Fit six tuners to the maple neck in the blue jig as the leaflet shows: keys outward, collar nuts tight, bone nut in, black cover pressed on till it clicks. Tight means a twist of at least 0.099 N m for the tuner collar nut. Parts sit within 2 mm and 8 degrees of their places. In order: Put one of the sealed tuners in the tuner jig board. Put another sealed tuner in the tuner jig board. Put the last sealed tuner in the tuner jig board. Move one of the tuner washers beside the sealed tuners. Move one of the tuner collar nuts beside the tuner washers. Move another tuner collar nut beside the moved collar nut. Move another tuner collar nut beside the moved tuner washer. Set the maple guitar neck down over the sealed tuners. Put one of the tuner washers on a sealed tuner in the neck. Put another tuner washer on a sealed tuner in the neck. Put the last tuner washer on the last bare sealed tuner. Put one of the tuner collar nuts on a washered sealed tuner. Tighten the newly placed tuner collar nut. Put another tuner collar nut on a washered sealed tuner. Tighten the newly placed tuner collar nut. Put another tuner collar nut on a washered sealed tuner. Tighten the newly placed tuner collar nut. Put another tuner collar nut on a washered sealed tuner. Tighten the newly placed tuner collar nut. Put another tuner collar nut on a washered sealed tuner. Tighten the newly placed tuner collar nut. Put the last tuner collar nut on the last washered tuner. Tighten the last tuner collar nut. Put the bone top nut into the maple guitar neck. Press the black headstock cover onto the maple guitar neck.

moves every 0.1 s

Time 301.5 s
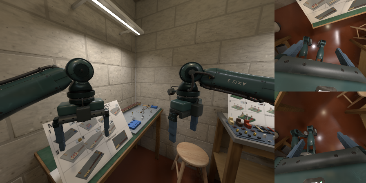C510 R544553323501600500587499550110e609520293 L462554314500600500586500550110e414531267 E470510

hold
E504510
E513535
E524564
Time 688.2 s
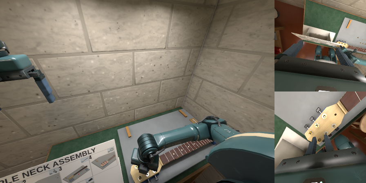C532 R509640302499600500596501473026e581585316 L420544303500600500593500538110e380511244 E478532

R528493545500503499500
R530497546500503500500
R530500547500503500500
R530502547500504499500
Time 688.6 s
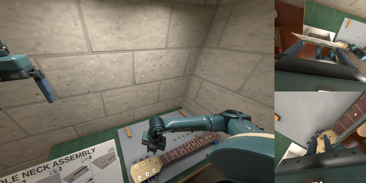C532 R522638321499600499595500469023e595574314 L420544303500600500593500538110e380511244 E478532

R530505547500504499500
R530507547501503500500
R529511546501503500500
R528514544501503499500
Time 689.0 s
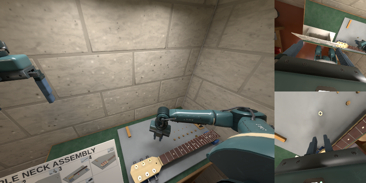C532 R534642340500600500593500464023e601569311 L420544303500600500593500538110e380511244 E478532

R524517538500503499500
R520519531
R514521521501501500500
R509520514501501500500
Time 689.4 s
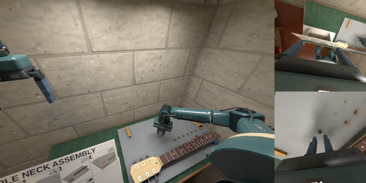C532 R542650351500600500592500462023e600570311 L420544303500600500593500538110e380511244 E478532

R504516507
R502512503
R500506500
hold
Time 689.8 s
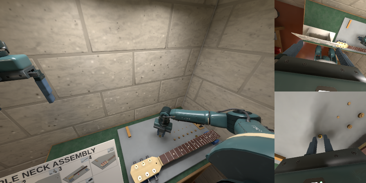C532 R543654353500600500592500461023e599572312 L420544303500600500593500538110e380511244 E478532

hold
hold
R500501500500501500503
R500503500
R500504500500501500495
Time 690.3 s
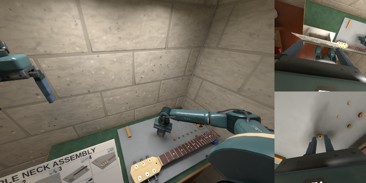C532 R543654353500600500592500461026e599572312 L420544303500600500593500538110e380511244 E478532

R500505500500501500500
R499506500500502500500
R499506500
R500506501
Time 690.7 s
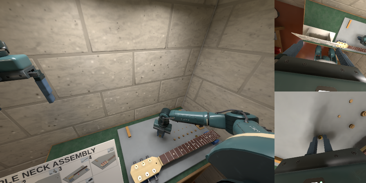C532 R543656353500600500591500459021e598573312 L420544303500600500593500538110e380511244 E478532

R500506500
R500505500
R500505500
R500505500
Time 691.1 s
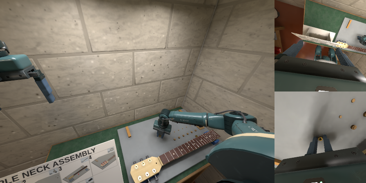C532 R543658353500600500591500459021e597574312 L420544303500600500593500538110e380511244 E478532

R500500500
hold
hold
hold
hold
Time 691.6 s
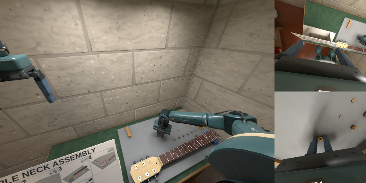C532 R543658353500600500591500459021e597574312 L420544303500600500593500538110e380511244 E478532

hold
R500500500500500500488
hold
hold
hold
hold
R500500500500500500495
R500500500500500500504
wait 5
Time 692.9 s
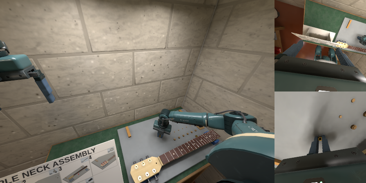C532 R543658353500600500591500459012e597574312 L420544303500600500593500538110e380511244 E478532

R500494500
R500487499500499500500
R497478493500494500500
R492472485500486500500
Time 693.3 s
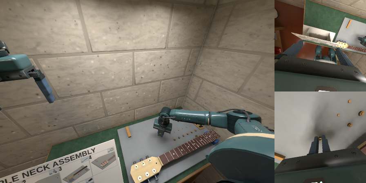C532 R542652351500600500593500464012e599572311 L420544303500600500593500538110e380511244 E478532

R486470473500475500500
R481473462500465500500
R477478455500459500500
R475483452500456500500
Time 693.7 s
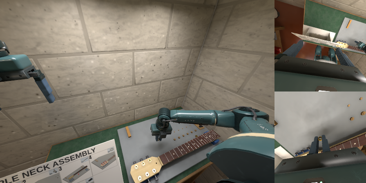C532 R533641335500600500599500515012e601568311 L420544303500600500593500538110e380511244 E478532

R475488451500454500500
R474491450500453500500
R473495449500453500500
R475498451500454500500
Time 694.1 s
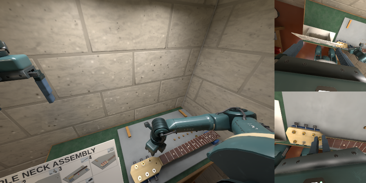C532 R522638315500600500568500574012e597571314 L420544303500600500593500538110e380511244 E478532

R477502455500458500500
R480505461500464500500
R484508469500472500500
R488510477500478500500
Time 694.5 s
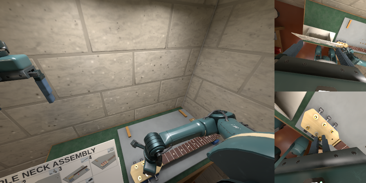C532 R514641300500600500525500597012e587577317 L420544303500600500593500538110e380511244 E478532

R493511487500487500500
R498510495499495500500
R500506498
hold
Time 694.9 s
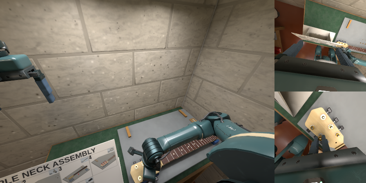C532 R513644297500600499517500599012e584580317 L420544303500600500593500538110e380511244 E478532

hold
R500500501
R500501501
R500502501
R500504500
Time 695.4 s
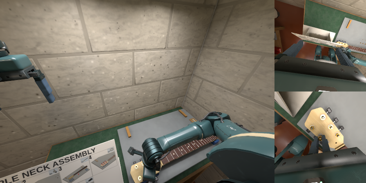C532 R513645297500600499517500598012e584580317 L420544303500600500593500538110e380511244 E478532

R500506500
R500506500
R500505500
R500505500
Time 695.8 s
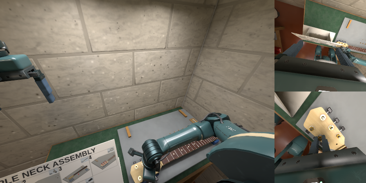C532 R513647297500600499517500598012e584581317 L420544303500600500593500538110e380511244 E478532

R499506500
R499506500
hold
R500500500
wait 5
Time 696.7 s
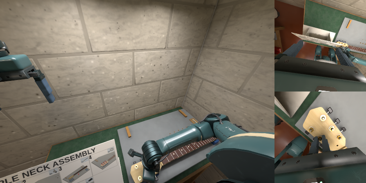C532 R513649298500600500517500598012e584581317 L420544303500600500593500538110e380511244 E478532

R500500500500508500500
R500500500500519500500
R500500500500535500500
R499500500499548500500
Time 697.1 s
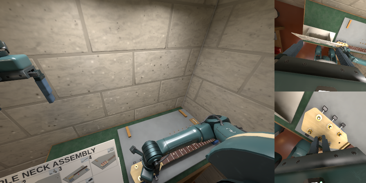C532 R513649297500600500543500590012e585583315 L420544303500600500593500538110e380511244 E478532

R499500500499554500500
R499500500499556500500
R499499500499556501500
R499499500499556501500
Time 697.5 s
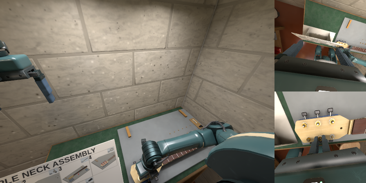C532 R513649297501600500594499533012e586588310 L420544303500600500593500538110e380511244 E478532

R499499500499556501500
R498499500499556500500
R498499501499556500500
R498499501499556501500
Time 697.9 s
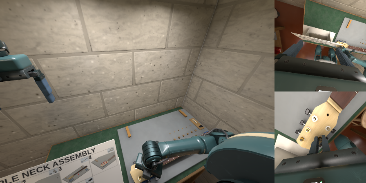C532 R513649297501600500589499454012e587594304 L420544303500600500593500538110e380511244 E478532

R498499501499556501500
R498499501499556501500e501516479
R498499501499557501500
R498499501500556501500
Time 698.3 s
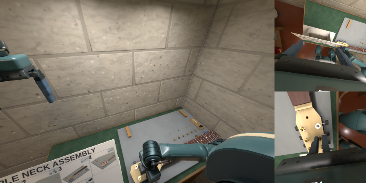C532 R513649297501600499528499404012e587600296 L420544303500600500593500538110e380511244 E478532

R498499501500555501500e498508489
R498499501499556501500e499502498
R498499501499557501500e499500501
R498499501499557500500e499501499
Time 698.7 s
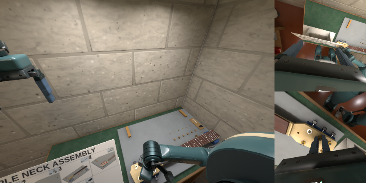C532 R513649297500600500450500413012e587602293 L420544303500600500593500538110e380511244 E478532

R498499501499555500500e499501498
R498499500499556501500e500500500
R498499500499556501500e501498503
R498499500499556501500e500499503
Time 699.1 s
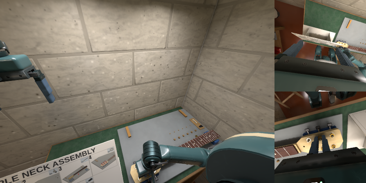C532 R513649297501600500403501476012e587602293 L420544303500600500593500538110e380511244 E478532

R498499500499556501500e500500499
R498499500499554501500e500501498
R498499500499546501500e500500500
R498499500499535501515e500499502
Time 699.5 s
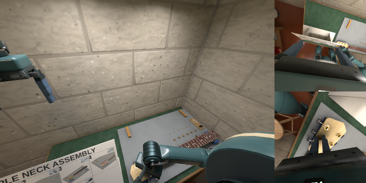C532 R513649297501600500413501549012e587603293 L420544303500600500593500538110e380511244 E478532

R498499500500512501509
R499500500500489501500
R500501500500467500500
R501501500501452500500
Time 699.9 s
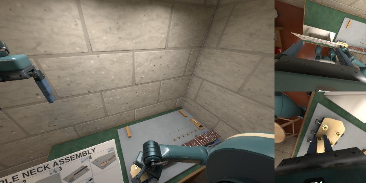C532 R513649298500600500410500543021e587601296 L421544303500600500593500538110e380511244 E478532

R500500499501444500500
R501500499501443500500
R501500499501444500500
R501500500501444500500
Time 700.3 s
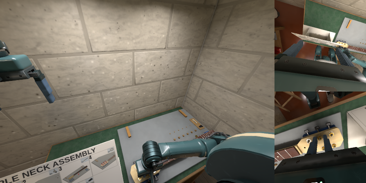C532 R513649297500600500406500465021e587595303 L420544303500600500593500538110e380511244 E478532

R500500500501443500500
R500500500501444500500
R500500500501444500500
R501500500501444500500
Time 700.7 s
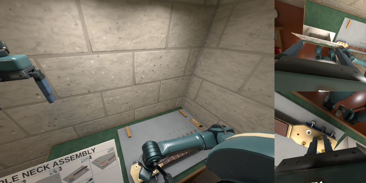C532 R513649297500600500461500408021e586589309 L420544303500600500593500538110e380511244 E478532

R501500500501444500500
R501500499501444500500
R500500499500444500500
R500500500500444500500e495485514
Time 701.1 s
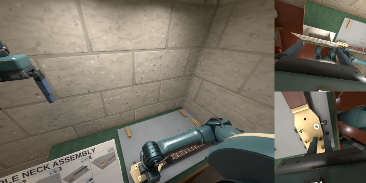C532 R513649297500600500540500408021e585584314 L420544303500600500593500538110e380511244 E478532

R500500500501443500500
R500500500501444501500
R501500500500444500500
R501500500500444500500
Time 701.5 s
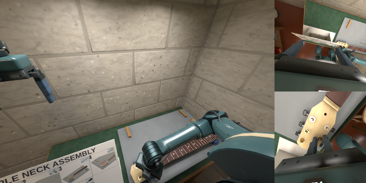C532 R513649298500600500594500466021e583578319 L420544303500600500593500538110e380511244 E478532

R500500500501444500500
R500500500501444500500
R501500500501443500500
R501500500500444500500
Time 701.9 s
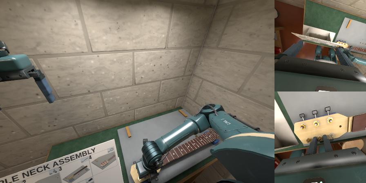C532 R513649298500600500590500544021e580573323 L420544303500600500593500538110e380511244 E478532

R501500499500444500500
R500500500500446500500
R500500500501453500500e490485510
R501500501500465500500
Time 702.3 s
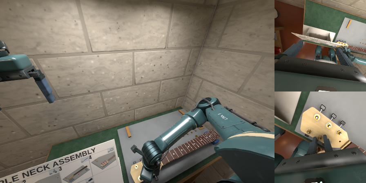C532 R513649297500600500534500594021e576567327 L420544303500600500593500538110e380511244 E478532

R501500500500480500500
hold
hold
R499500500500500500500
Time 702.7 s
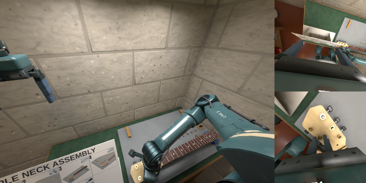C532 R513649297500600500517500599021e575565328 L420544303500600500593500538110e380511244 E478532

hold
R500500500500502500488
R500500500500509500500
R500500500500518500500
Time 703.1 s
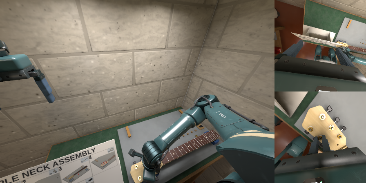C532 R513649297500600500522500598013e575566328 L420544303500600500593500538110e380511244 E478532

R500500500500534500495
R500500500499548500500
R499500501499554500500
R499499501499556500504
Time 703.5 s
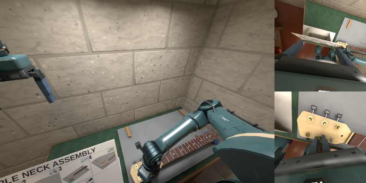C532 R513649297500600499573500568012e579571325 L420544303500600500593500538110e380511244 E478532

R499499501500557500500
R500499501500556500500
R500499502500556500500e506511491
R500499502500556499500
